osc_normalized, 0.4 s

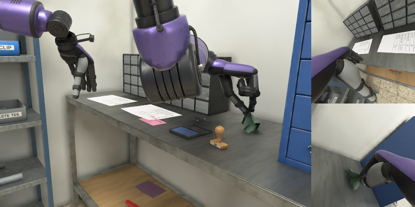R 636 -772 982, -10 -36 -93, 13 -93 35, 0, tips 26 72 216, 29 95 218, 12 78 110, -18 75 98, -39 73 89. L 764 -25 1008, 0 0 -100, -100 0 0, 168, tips 26 19 216, 37 -182 218, 7 -183 219, -22 -184 213, -49 -181 180. Camera -349 -502 1207, 97 11 -22, 11 -99 1

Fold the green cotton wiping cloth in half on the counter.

[0.067, 0.072, -0.039, -0.135, -0.009, -0.002, 0.99, 0.000, 0.000, 0.000, 0.000, 0.000, 0.000, 0.000, 0.000, 0.000, 0.000, 0.000, 0.000, 0.000, 0.000, 0.000, 0.000, 0.000, 0.000, 0.000, 0.000, 0.000, -1.00, 0.000, 0.000, 0.000, 0.000, 0.000, 0.000, 0.000, 0.000, 0.000, 0.000, 0.000, 0.000, 0.000, 0.000, 0.000]
